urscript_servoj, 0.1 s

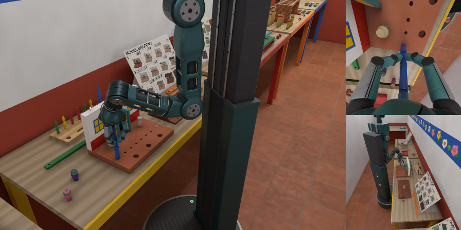R joints 2 -11 128 -38 -100 -121, 319 -74 121, 0 0 -100, -29 96 0, 7, tips 0 -12 152, 10 6 153, -11 6 153. Torso joints 730. Base. Camera 424 821 774, -30 -79 -53, -94 35 0
servoj([0.0309, -0.1885, 2.2395, -0.6664, -1.7443, -2.1158])
rq_move(242)
set_thumb([0.000, -0.012, 0.152])
set_index([0.010, 0.006, 0.153])
set_middle([-0.011, 0.006, 0.153])
set_torso([0.730])
set_base([0.000, 0.000, 0.0000])

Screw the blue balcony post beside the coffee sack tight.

servoj([0.0108, -0.1471, 2.1998, -0.7388, -1.8675, -1.9748])
rq_move(255)
set_thumb([0.000, -0.002, 0.147])
set_index([-0.004, -0.002, 0.144])
set_middle([0.003, -0.002, 0.145])
set_base([0.000, 0.000, -0.0001])
